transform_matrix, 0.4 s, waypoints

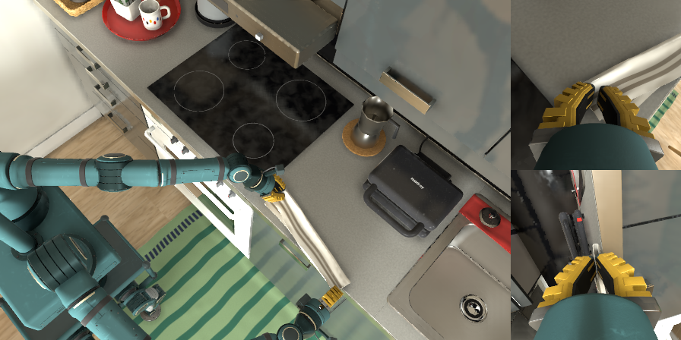R 547 -718 919, 98 -5 -20, -20 0 -98, 0. L 664 -387 919, 44 -53 -73, -77 -64 0, 6. Camera 170 -710 2226, 34 30 -89, 71 -71 3
right matrix: -0.049 -0.197 0.979 0.547 -0.999 0.005 -0.049 -0.718 0.005 -0.980 -0.197 0.919; gripper: 0.000
left matrix: 0.466 -0.768 0.438 0.664 -0.560 -0.640 -0.526 -0.387 0.685 0.000 -0.729 0.919; gripper: 0.006

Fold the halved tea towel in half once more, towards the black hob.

right matrix: -0.050 -0.196 0.979 0.543 -0.999 0.005 -0.050 -0.719 0.005 -0.981 -0.196 0.919
left matrix: 0.465 -0.768 0.440 0.665 -0.564 -0.640 -0.522 -0.387 0.683 -0.005 -0.731 0.917; gripper: 0.007
